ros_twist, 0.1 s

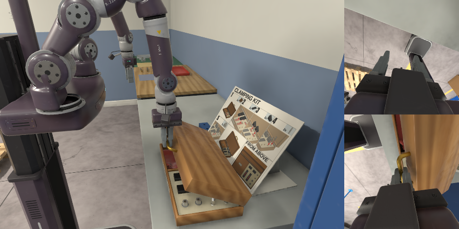R 370 -166 169, 0 0 -100, 100 2 0, 10. L 242 417 256, 1 1 -100, 17 -99 0, 65. Base. Camera 283 -830 572, 14 90 -40, 99 -16 -1

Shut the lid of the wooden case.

right_twist: {linear: {x: -0.084, y: -0.002, z: -0.192}, angular: {x: 0.00, y: 0.00, z: 0.00}}
right_gripper: {position: 0.008}
left_twist: {linear: {x: 0.003, y: 0.002, z: -0.002}, angular: {x: 0.00, y: 0.00, z: 0.00}}
left_gripper: {position: 0.065}
cmd_vel: {linear: {x: 0.000, y: 0.000}, angular: {z: 0.00}}
